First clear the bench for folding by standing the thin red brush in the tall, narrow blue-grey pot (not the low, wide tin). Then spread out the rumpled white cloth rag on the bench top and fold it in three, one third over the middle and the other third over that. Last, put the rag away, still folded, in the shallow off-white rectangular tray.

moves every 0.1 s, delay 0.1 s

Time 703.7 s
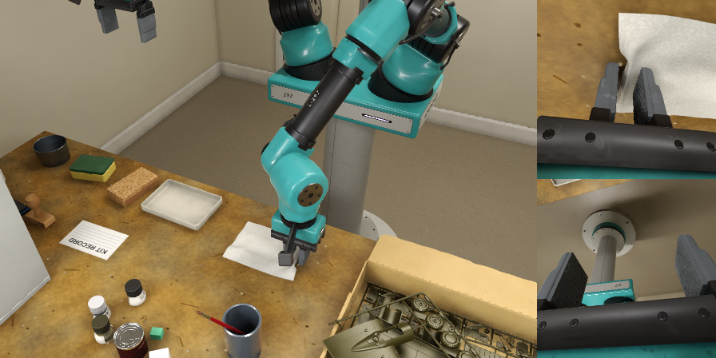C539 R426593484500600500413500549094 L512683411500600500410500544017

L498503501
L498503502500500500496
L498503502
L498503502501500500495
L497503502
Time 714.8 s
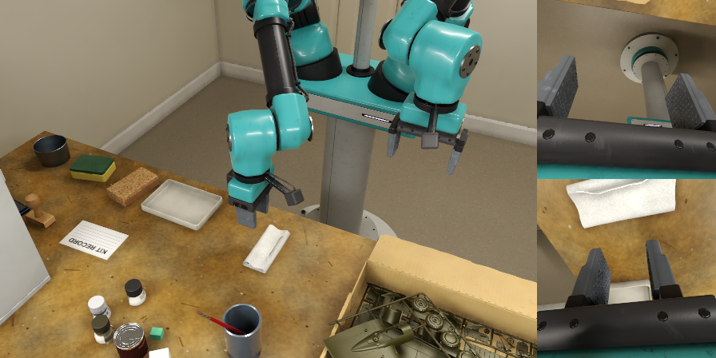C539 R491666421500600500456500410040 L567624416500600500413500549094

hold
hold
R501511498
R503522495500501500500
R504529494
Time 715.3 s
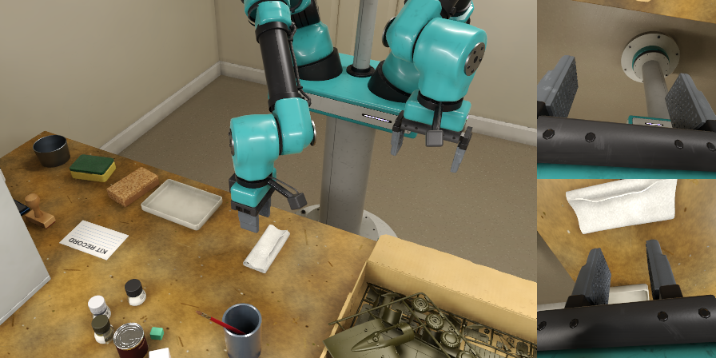C539 R491669420500600500456500410040 L568624416500600500413500549094

R505529494
R508524493
R510516493499501500500
R508513496
R503511498500500500500
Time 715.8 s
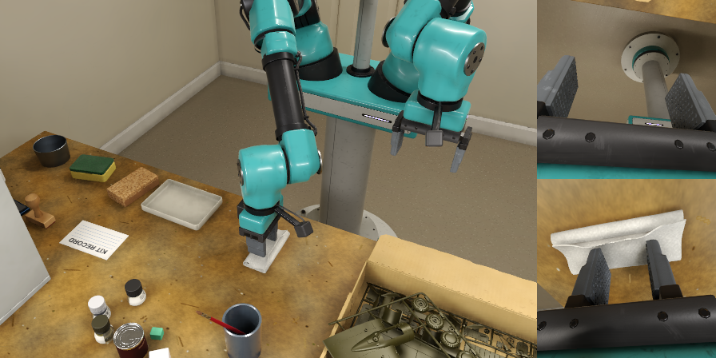C539 R495682416500600500455500411040 L568624416500600500413500549094

R501507499
hold
hold
hold
R500503500500500500493
R500503499500500500490
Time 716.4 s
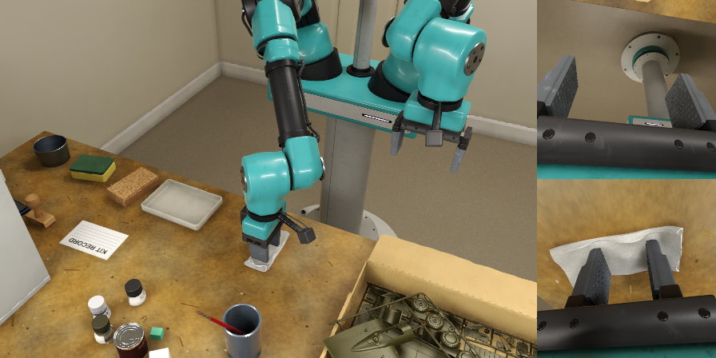C539 R496684416500600500455500411035 L568624416500600500413500549094

R499503499500500500490
R499503499500500500490
hold
R500503499500500500490
R499503499500500500490
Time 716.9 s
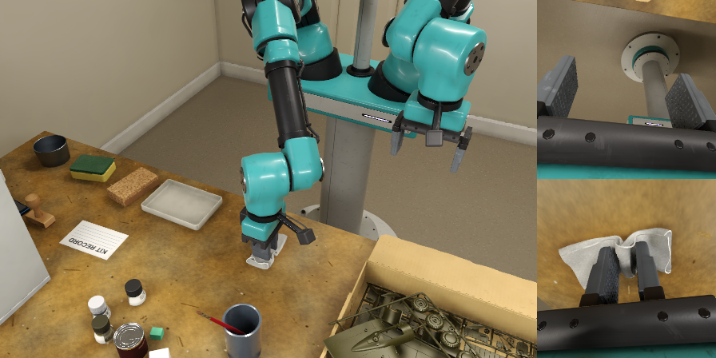C539 R495684415500600500455500411013 L568624416500600500413500549094

R499503499500500500495
hold
R499503500500500500495
R499503499500500500495
hold
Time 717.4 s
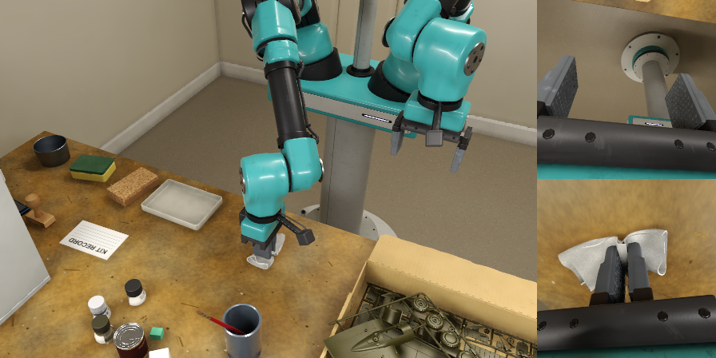C539 R495683415500600500455500411008 L568624416500600500413500549094

hold
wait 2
R499491501
R498479502
R497470502
R497467503
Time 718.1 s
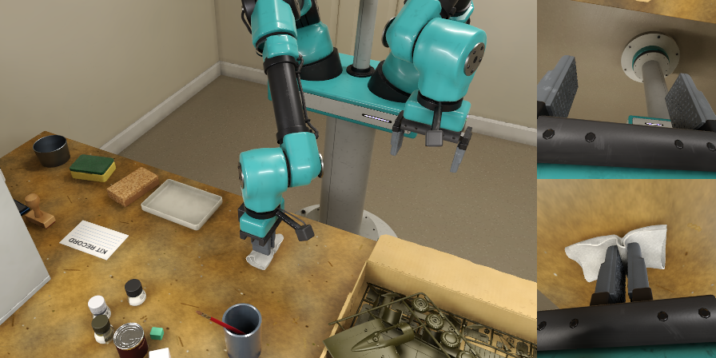C539 R494678415500600500455500411007 L567624416500600500413500549094

R495464505500503501500
R492467507500507503500
R489479509499512504500
R487492511498515505500
R486499512498517506500
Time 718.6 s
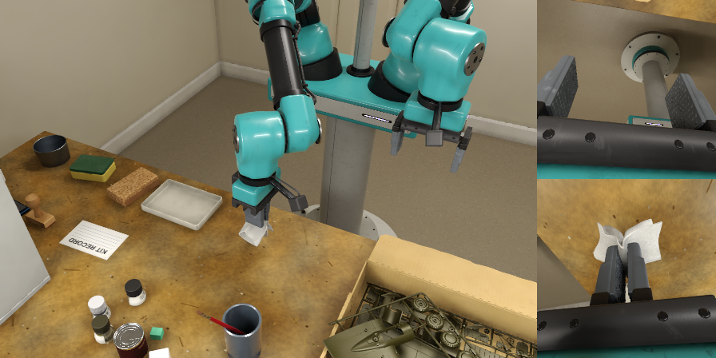C539 R490662419495600498444496418007 L568624416500600500413500549094

R486501511498517506500
R486502511499517506500
R486501511498517507500
R487501511498517507500
R487501512498517506500
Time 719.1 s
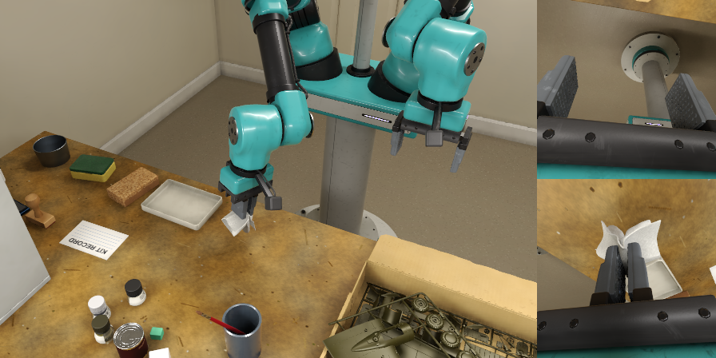C539 R482663425482598498421485440008 L568624416500600500413500549094

R486501512498517506500
R486501512498517506500
R486502512498517506500
R487501512498517506500
R487501513499517506500
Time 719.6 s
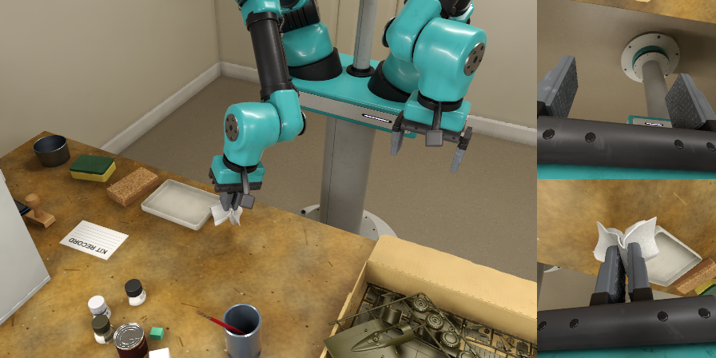C539 R475664431471596502409473469008 L568624416500600500413500549094

R487501512499517506500
R486502512498517506500
R487501512498517506500
R487501513498518506500
R487501513498517506500
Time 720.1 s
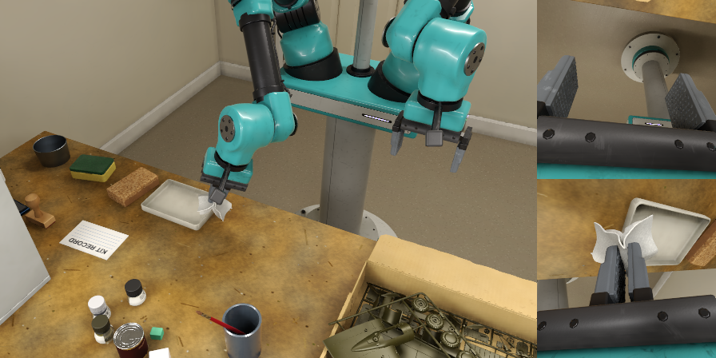C539 R468664438463592510407462501008 L568624416500600500413500549094

R487501513498517507500
R487501512498517506500
R487501512499516506500
R489501511499515506500
R492501508499512504500
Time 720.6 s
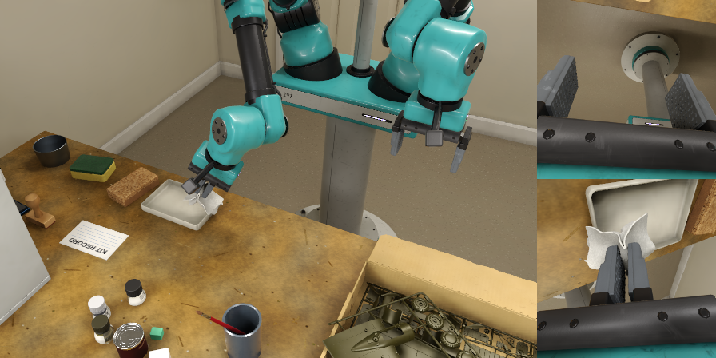C539 R460665445457588519418452531008 L568624416500600500413500549094

R494500506499508503500
R497500504
R499500501500501500500
hold
R500500500
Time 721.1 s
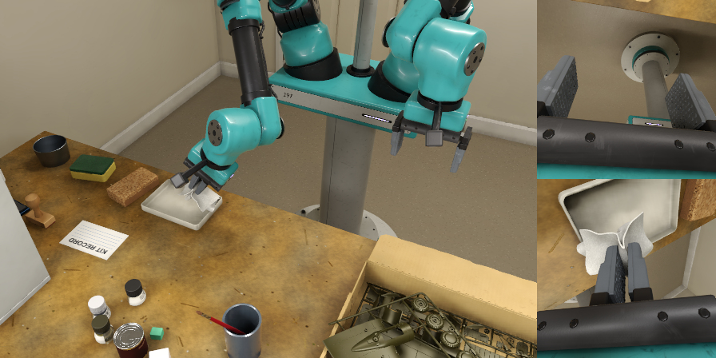C539 R458665447456587523423450540008 L568624416500600500413500549094

hold
R500502501
R498511503
R496519505
R491520507
R487518508
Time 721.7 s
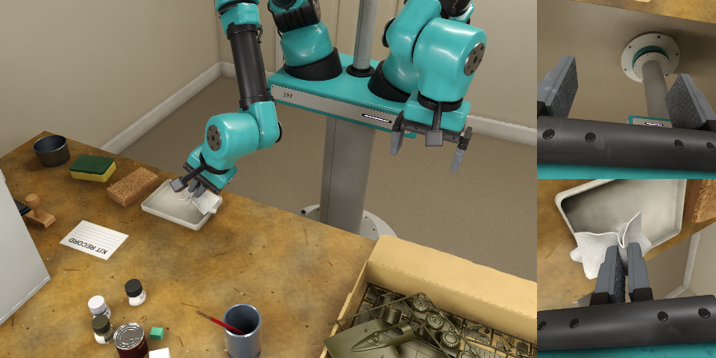C539 R457670449456587523423450540008 L568624416500600500413500549094

R485516509
R485514508499500499500
R488512506497500496500
R491510505496500492500
R495507503494500488500
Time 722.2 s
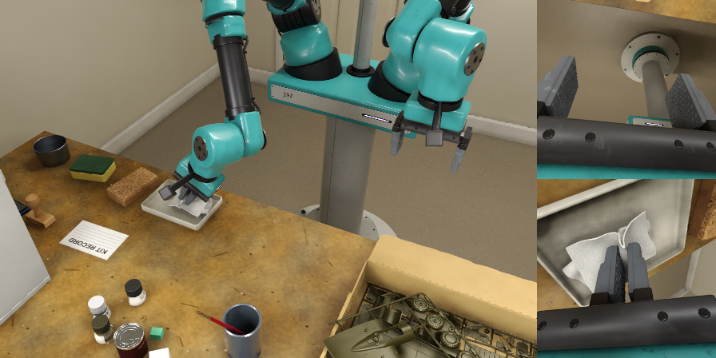C539 R449678453460589521421455541008 L567624416500600500413500549094

R497506502492500486500
R499505501492500485500
R499504500492500484500
R499504500492500484500
R499503501492500486500
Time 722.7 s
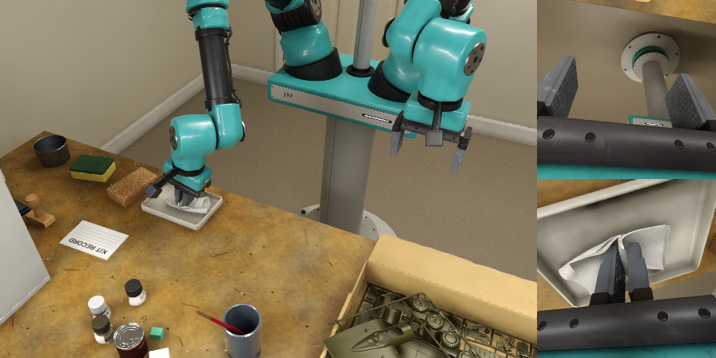C539 R448681453486599508412484545008 L568624416500600500413500549094

R499502501494500490500
R499502500496500493500
hold
hold
hold
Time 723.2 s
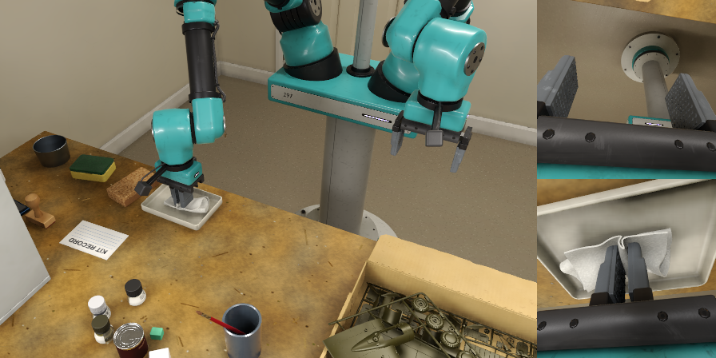C539 R448682453500600499411500546008 L568624416500600500413500549094

R499502500501500500514
R498502500501500500519
R498502500
R498501500500500500518
R498500500
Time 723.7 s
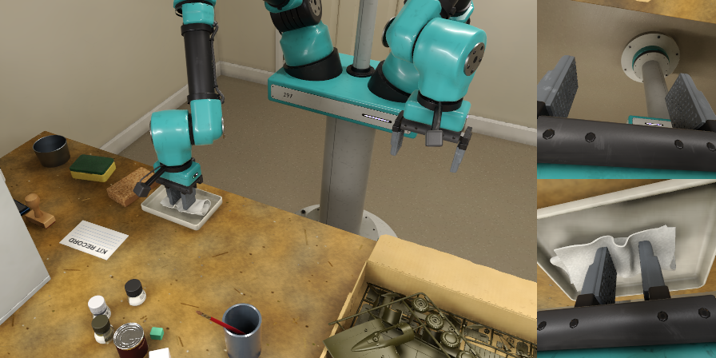C539 R447682453500600500411500546035 L568624416500600500413500549094

R498500500500500500512
R498500499
R498501499
R498500500
R499498500
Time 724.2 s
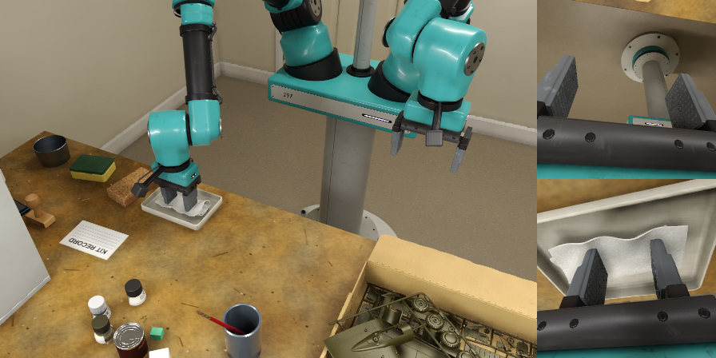C539 R446682453500600500411500546047 L568624416500600500413500549094

R500488500
R500476500
R500466503
R499462507500500500540
R498462517500500500540
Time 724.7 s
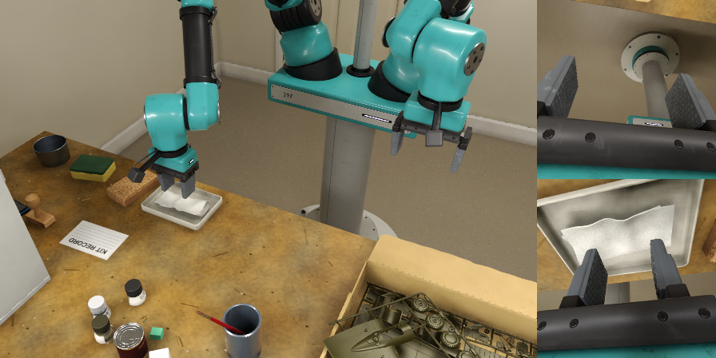C539 R446669455500600500411500546053 L568624416500600500413500549094

R497465527500500500540
R497468536501500500532
R497471541
R496471543
R495472543
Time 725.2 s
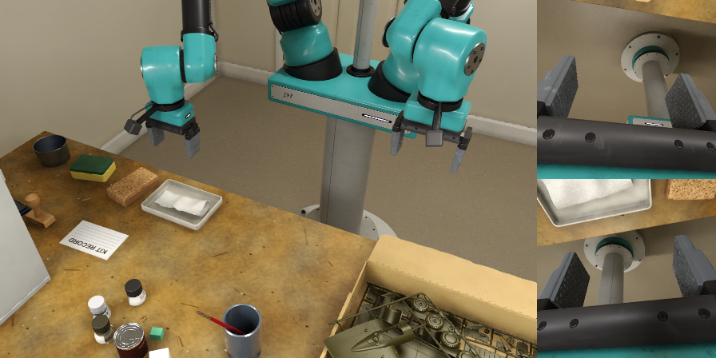C539 R444651474500600500411500546094 L568624416500600500413500549094

R495473541
R496475538
R498481529
R498487520
R499494510
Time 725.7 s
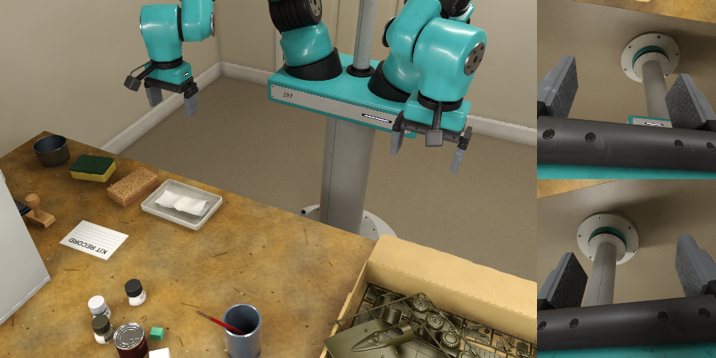C539 R442639492500600500411500546094 L568624416500600500413500549094

hold
R500500500
hold
hold
hold
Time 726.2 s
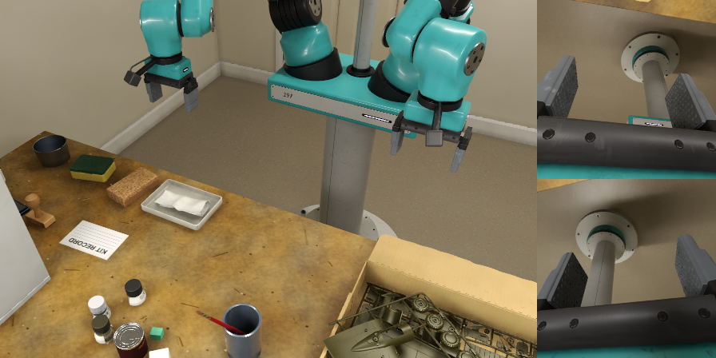C539 R442639493500600500411500546094 L568624416500600500413500549094

hold
hold
hold
hold
